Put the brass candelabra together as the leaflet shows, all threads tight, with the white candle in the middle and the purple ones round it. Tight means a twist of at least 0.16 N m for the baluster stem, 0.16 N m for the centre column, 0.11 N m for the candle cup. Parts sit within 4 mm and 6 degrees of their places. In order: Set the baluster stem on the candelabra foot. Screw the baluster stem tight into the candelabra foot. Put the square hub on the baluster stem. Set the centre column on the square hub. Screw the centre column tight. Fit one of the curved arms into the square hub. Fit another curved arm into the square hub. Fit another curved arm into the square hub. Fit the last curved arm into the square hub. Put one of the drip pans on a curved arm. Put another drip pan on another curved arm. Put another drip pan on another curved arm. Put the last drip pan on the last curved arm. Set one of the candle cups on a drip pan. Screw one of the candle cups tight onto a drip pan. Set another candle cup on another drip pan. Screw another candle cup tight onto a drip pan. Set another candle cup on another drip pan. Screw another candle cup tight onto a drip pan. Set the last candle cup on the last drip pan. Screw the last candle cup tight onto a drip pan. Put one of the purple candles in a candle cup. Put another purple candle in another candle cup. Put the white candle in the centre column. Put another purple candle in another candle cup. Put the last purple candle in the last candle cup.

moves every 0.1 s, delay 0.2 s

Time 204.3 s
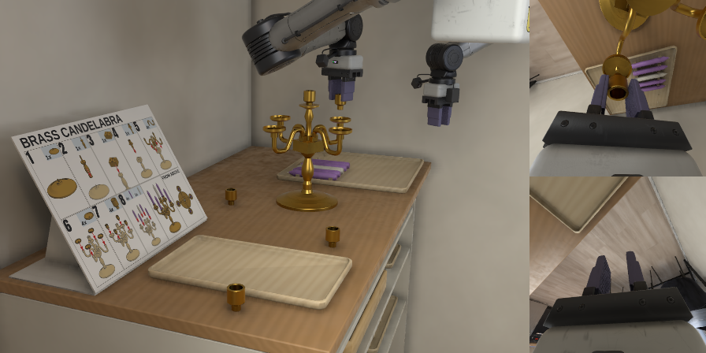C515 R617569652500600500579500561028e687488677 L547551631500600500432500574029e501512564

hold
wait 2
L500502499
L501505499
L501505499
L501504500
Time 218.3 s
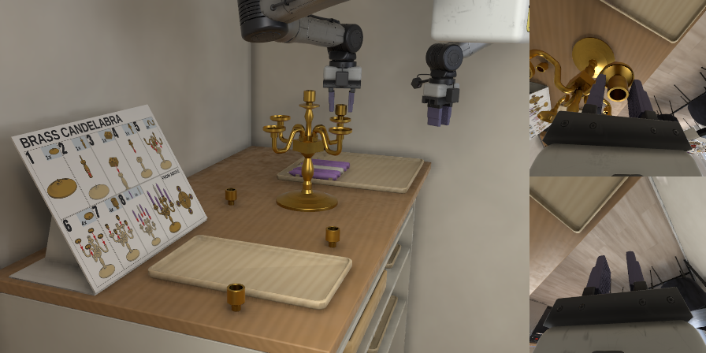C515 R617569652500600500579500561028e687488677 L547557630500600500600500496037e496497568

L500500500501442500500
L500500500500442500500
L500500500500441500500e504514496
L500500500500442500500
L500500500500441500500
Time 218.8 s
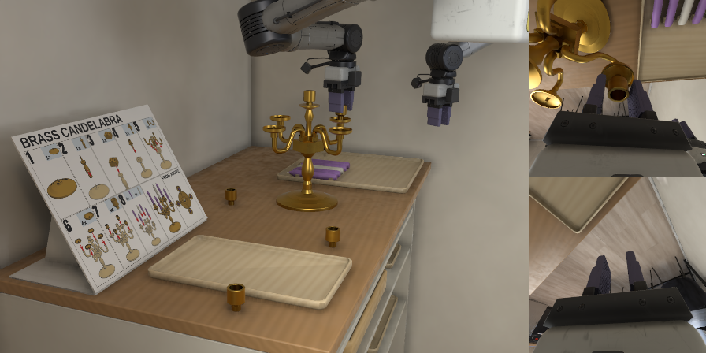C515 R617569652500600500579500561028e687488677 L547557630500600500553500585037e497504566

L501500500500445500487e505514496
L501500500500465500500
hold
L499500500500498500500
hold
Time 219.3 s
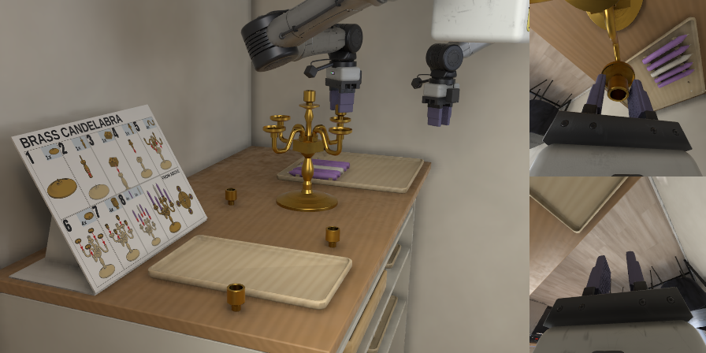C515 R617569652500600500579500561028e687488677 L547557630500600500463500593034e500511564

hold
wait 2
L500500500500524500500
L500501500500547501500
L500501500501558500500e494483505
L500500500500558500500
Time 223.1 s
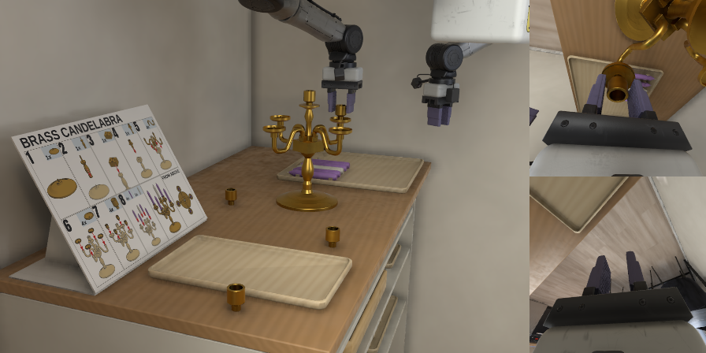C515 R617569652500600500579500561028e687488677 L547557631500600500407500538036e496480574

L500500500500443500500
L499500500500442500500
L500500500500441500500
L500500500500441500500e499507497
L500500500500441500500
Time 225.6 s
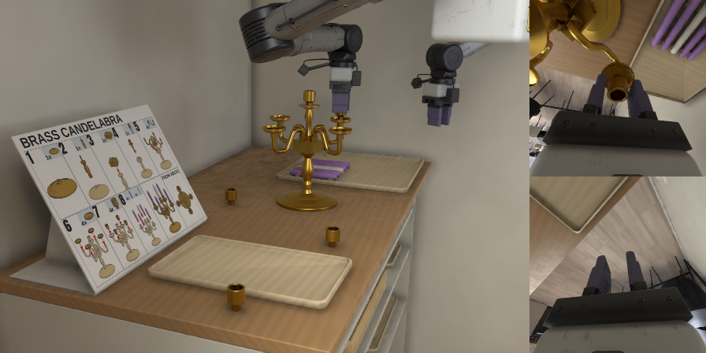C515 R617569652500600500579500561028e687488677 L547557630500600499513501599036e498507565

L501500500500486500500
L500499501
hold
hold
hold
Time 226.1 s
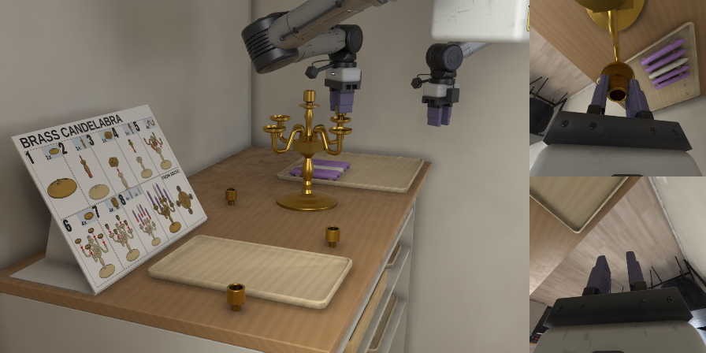C515 R617569652500600500579500561028e687488677 L547557630500600500462500592029e500511564

hold
L500500500500523500500e496490503
L500500500500547500500
L499500500500558500500
L500500500500559500500
L500500500500559500500e495483505
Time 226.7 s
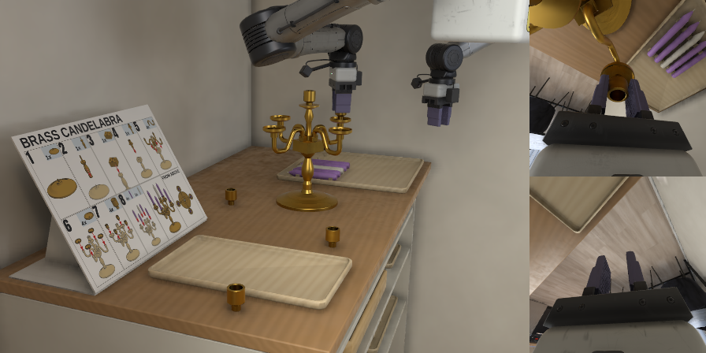C515 R617569652500600500579500561028e687488677 L547557630500600500503500600029e499508565

L500500500501558500500
L500500500501559500500
L500501500500559500500
L500501501500559500500e497486504
L500501501501558499500
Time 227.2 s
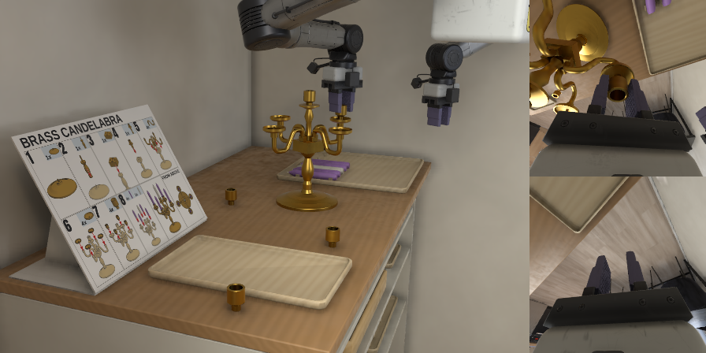C515 R617569652500600500579500561028e687488677 L547557630499600500589501546029e497500567

L500501500501558499500
L500500500500558499500e498487503
L500501500500559500500
L500501500500559500500
L500500499500559500500
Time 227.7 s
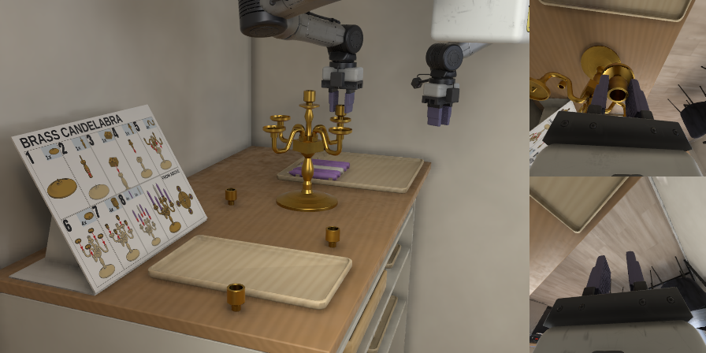C515 R617569652500600500579500561028e687488677 L547557631500600500584500446029e496494569

L500500500500559500500e499488503
L500500500500559500500
L500501500500559500500
L500501500501558500500
L500501500501559500500e500489503
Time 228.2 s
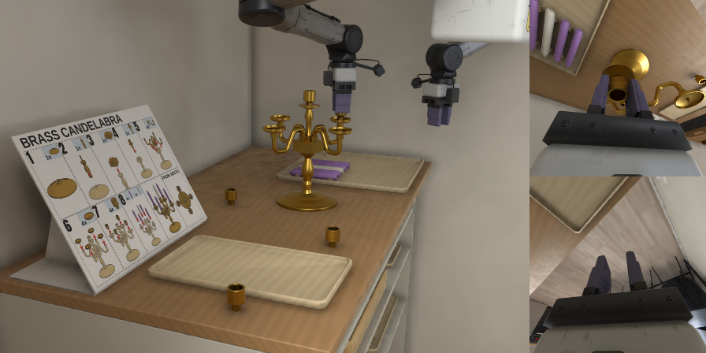C515 R617569652500600500579500561028e687488677 L547557630500600499494499400029e496488571

L500501500501559500500
L499501500501559500500
L500501500501558499500
L500501500501558499500
L500501500501559499500e500491502
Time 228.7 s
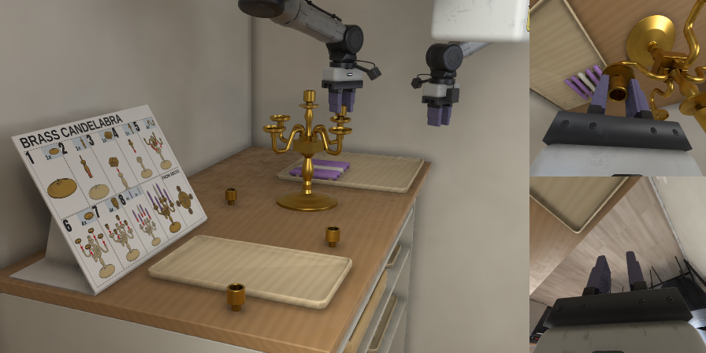C515 R617569652500600500579500561028e687488677 L547557630499600499410499456029e496483573

L500501500500555499515
L500501500500536499508
hold
hold
hold
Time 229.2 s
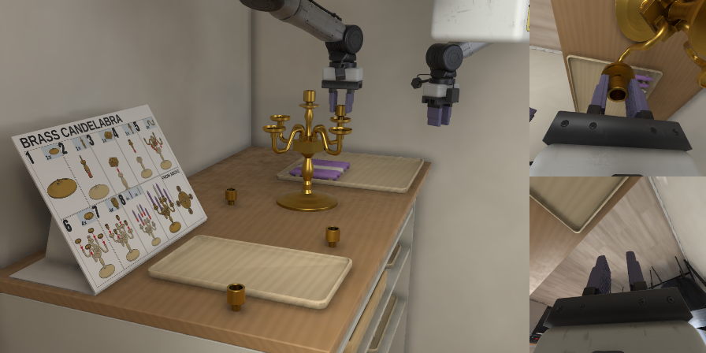C515 R617569652500600500579500561028e687488677 L547557630500600499407500538034e497480574

hold
L500500500500476500500
L500500500500451500500
L500500500500440500500e499505498
L500499500500439500500
L500500500500439501500
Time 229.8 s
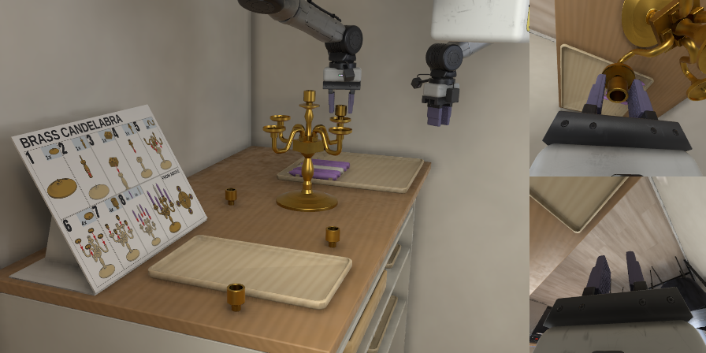C515 R617569652500600500579500561028e687488677 L547557630500600500400500505037e496482573

L500500500500439500500
L500500500500439500500
L499500500500439500500e499507497
L500501500500439500500
L500500501500439500500
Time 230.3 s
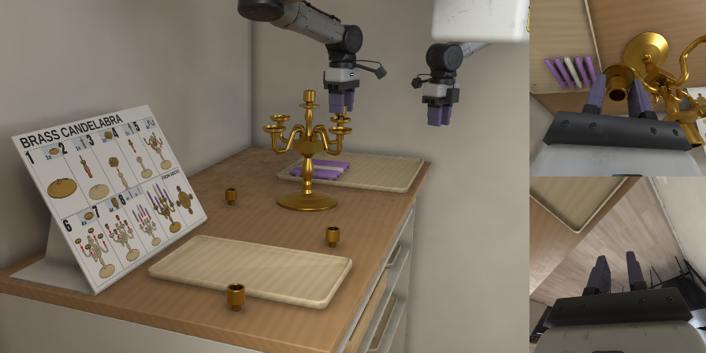C515 R617569652500600500579500561028e687488677 L547557630500600500450500413037e496486572

L500500500500439500500
L500500500500439500500e500511496
L500500500500439500500
L500500500500438500500
L500500500500438500500e501510497
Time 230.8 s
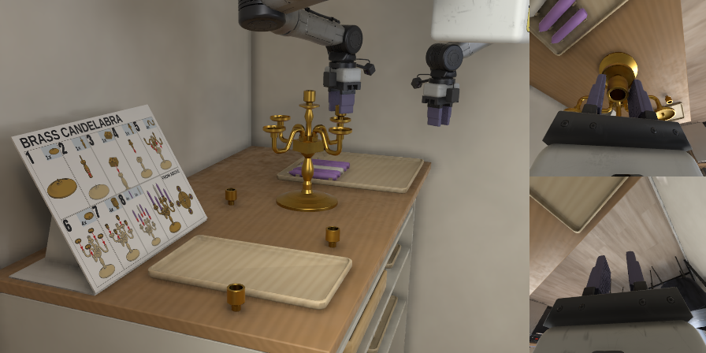C515 R617569652500600500579500561028e687488677 L547557630500600500554500416037e495491570

L500500500500439500500
L500500500500439500500
L500501500500439500500
L500501500500439500500e502512496
L500500500500439500500
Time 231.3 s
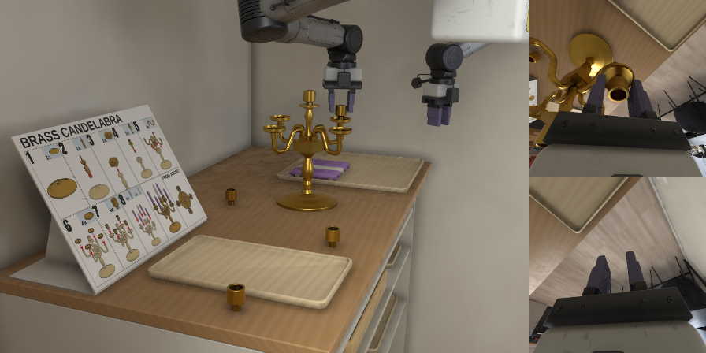C515 R617569652500600500579500561028e687488677 L547557631500600500599500511037e496497568

L500499500500439500500
L501500500500439500500
L500501500500440500500e504515495
L500501500501440500500
L500500500501439500500
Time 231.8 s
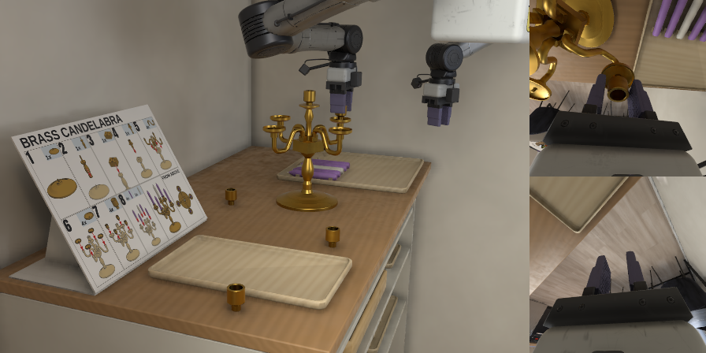C515 R617569652500600500579500561028e687488677 L547557630500600500535500594037e498505566

L501500500500442500463e506515495
L500500500500463500500
L499500500500486500500
hold
hold
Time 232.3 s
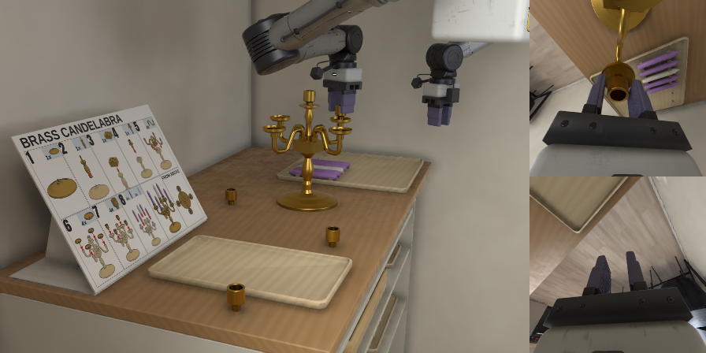C515 R618569652500600500579500561028e687488677 L547557631500600500443500582037e500512563

hold
L500500500500504500500
L500500500500522500500
L500500500500541500500
L500500500500551500500e494484505
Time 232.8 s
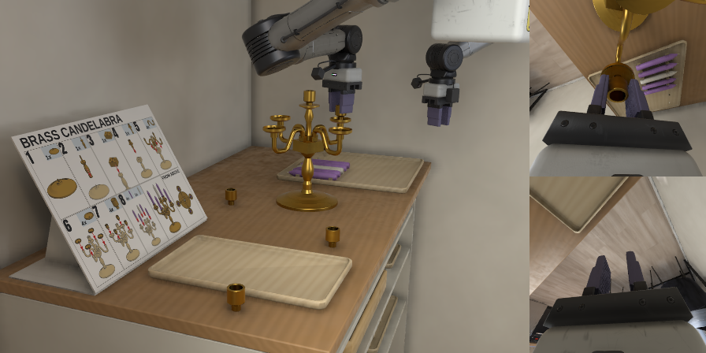C515 R617569652500600500579500561028e687488677 L547557630500600500443500582029e500512563

L500500500500553500500
L500500500500554500500
L500500500500554500500
L500500500501554500500e496485505
L500501500501554500500
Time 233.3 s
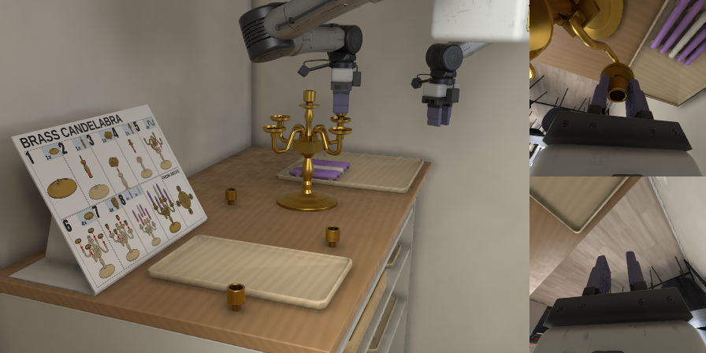C515 R617569652500600500579500561028e687488677 L547557630500600499525501597029e498506565

L500501500500554500500
L500501500500554500500
L500501500500554499500e497487503
L500501500500554499500
L500501500501553499500
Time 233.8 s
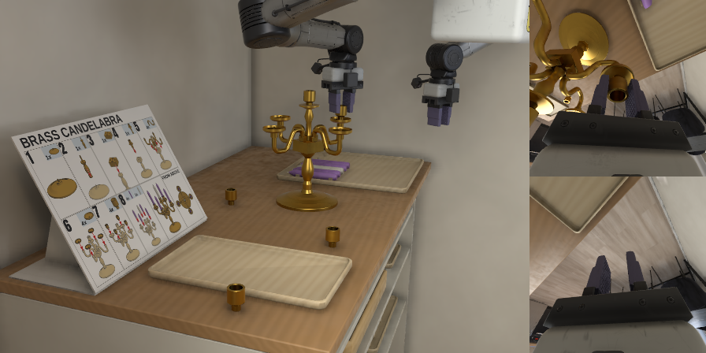C515 R617569652500600500579500561028e687488677 L547557631499600499594501534029e497499568

L500501499501552499500
L500501499500546500500e498490502
L499501500500538500500
L499501500500534500500
L499500500501533500500
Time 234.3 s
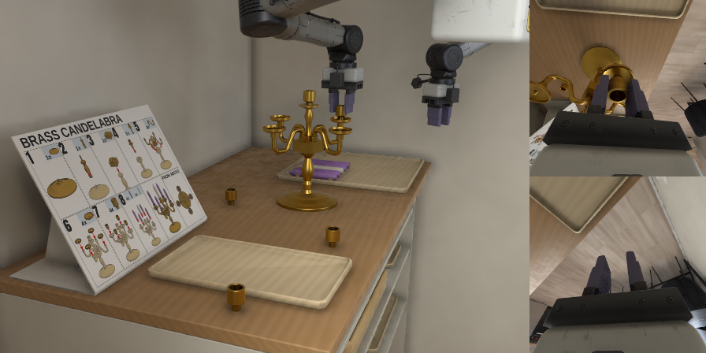C515 R617569652500600500579500561028e687488677 L547557630500600500584500446029e496493569

L498501501501534501500
L498501501501531501500
L499500500500520501500
hold
hold
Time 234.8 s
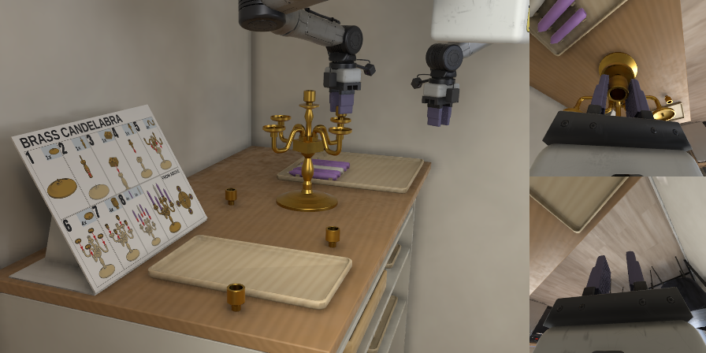C515 R617569652500600500579500561028e687488677 L547558630500600500540500408029e496490570

hold
L500500501501501500515
L500500502501501500509e500496501
hold
L500500501
L501500500500501500500
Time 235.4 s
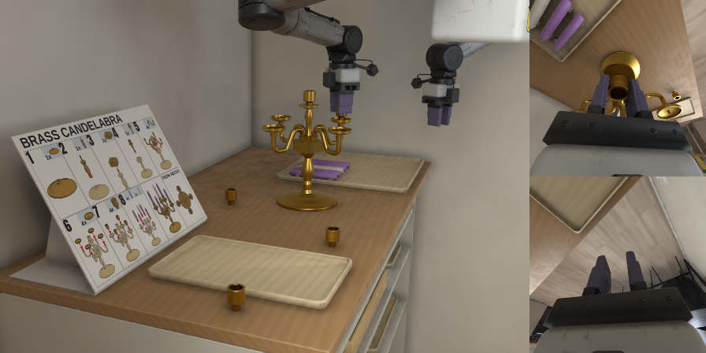C515 R617569652500600500579500561028e687488677 L547557630500600500535500406030e495490570

hold
hold
hold
hold
L501483499500500500508
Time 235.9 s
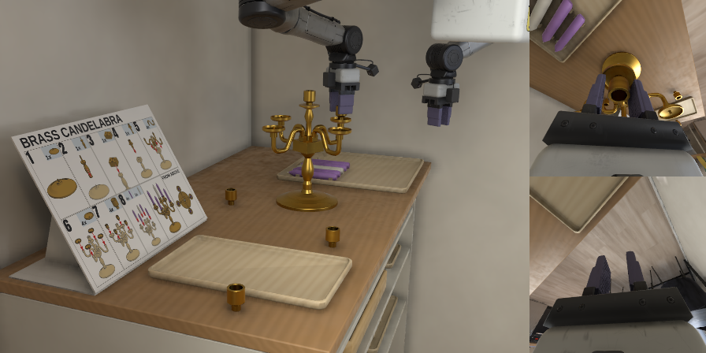C515 R617569652500600500579500561028e687488677 L547558631500600500534500406037e496489571

L504468495
L517471479500498500500
L531488461500496500500
L536506449500495500500
L532519445500494500500e498517492
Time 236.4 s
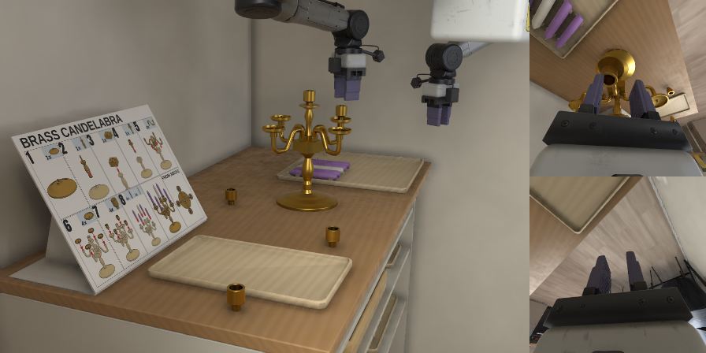C515 R617569652499600500579500561028e687488677 L551548625500600500535500406046e494485570

L525527443499494500500e498523489
L520530442499494500500e498527486
L513532442500494500500
L506533441500494499500
L497533441499494499500
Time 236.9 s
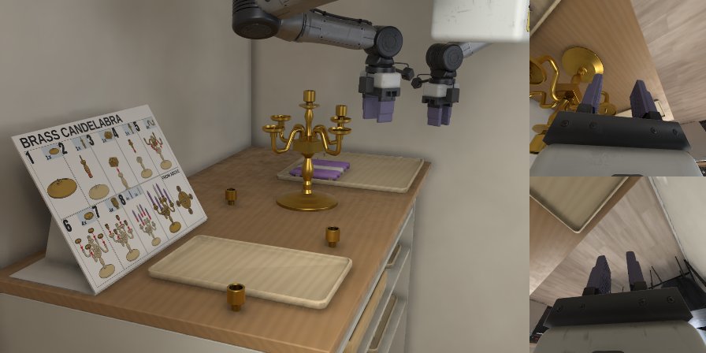C515 R617569652500600500579500561028e687488677 L566559596500600500545501411045e493494565

L490533442499494500500
L483533444500494500500
L477531446500494500500
L469530448500494500500
L464529452500494500500e486499425
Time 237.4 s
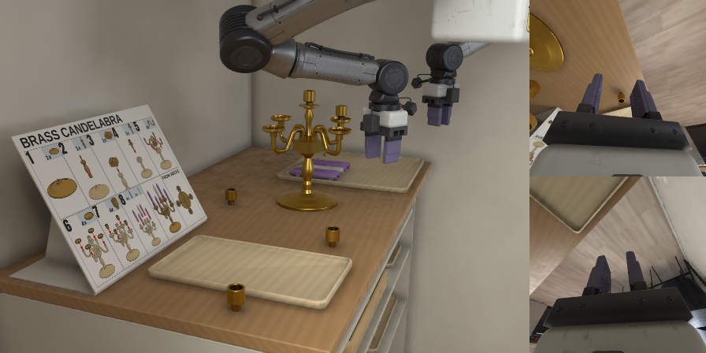C515 R618569652500600500579500561028e687488677 L561576566500600501555500416045e487508544

L459527456499495500500e490494420
L456527459499496500500e496490422
L457527467
L464527476e502491458
L478522488e505501475
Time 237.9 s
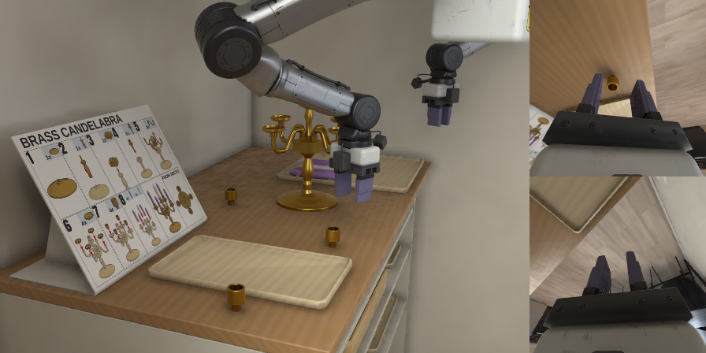C515 R617569652500600500579500561028e687488677 L541591543501600500562499421045e481507505

L492517495
L499509500
L500503501
hold
hold
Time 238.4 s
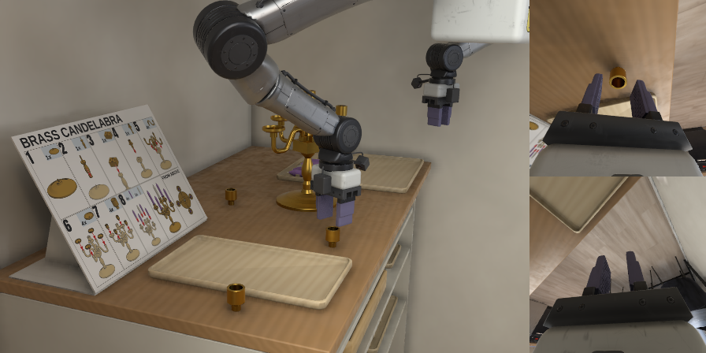C515 R617569652500600500579500561028e687488677 L534600538501600500562500421045e483507494

hold
hold
L499510498
L498518496
L498519496
L499514498
